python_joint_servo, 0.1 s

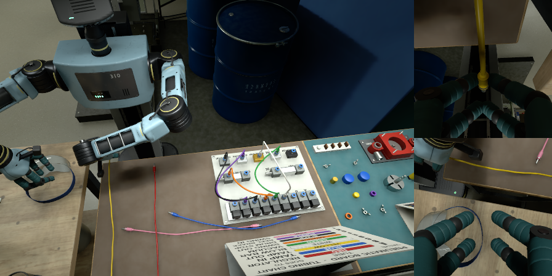R joints 88 53 -64 102 108 -104 44, 443 -189 1092, -8 27 -96, 98 17 -3, 19, tips 18 -17 131, 19 17 131, -19 17 131, -19 -17 131. L joints 98 5 -107 92 -48 81 -17, 275 -49 936, -56 5 -83, -9 -100 0, 6, tips 19 11 131, 19 -11 131, -19 -6 130, -19 5 130. Torso joints 684. Base. Camera 853 233 1786, -56 11 -82, 16 99 3
right.servo_j([1.541, 0.924, -1.120, 1.778, 1.889, -1.824, 0.777])
right.gripper.move(0.019)
right.move_thumb(0.018, -0.017, 0.131)
right.move_index(0.019, 0.017, 0.131)
right.move_middle(-0.019, 0.017, 0.131)
right.move_ring(-0.019, -0.017, 0.131)
left.servo_j([1.712, 0.081, -1.868, 1.612, -0.843, 1.421, -0.301])
left.gripper.move(0.006)
left.move_thumb(0.019, 0.011, 0.131)
left.move_index(0.019, -0.011, 0.131)
left.move_middle(-0.019, -0.006, 0.130)
left.move_ring(-0.019, 0.005, 0.130)
torso.move(0.684)
base.move(0.000, 0.000, 0.000)

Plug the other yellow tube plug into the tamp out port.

right.servo_j([1.537, 0.783, -1.220, 1.801, 1.725, -1.750, 1.087])
right.move_index(0.019, 0.018, 0.131)
right.move_middle(-0.019, 0.018, 0.131)
right.move_ring(-0.019, -0.018, 0.131)
left.servo_j([1.887, 0.114, -1.776, 1.728, -0.849, 1.443, -0.225])
left.gripper.move(0.000)
left.move_thumb(0.019, -0.002, 0.125)
left.move_index(0.019, 0.009, 0.121)
left.move_middle(-0.019, 0.012, 0.120)
left.move_ring(-0.019, -0.012, 0.120)
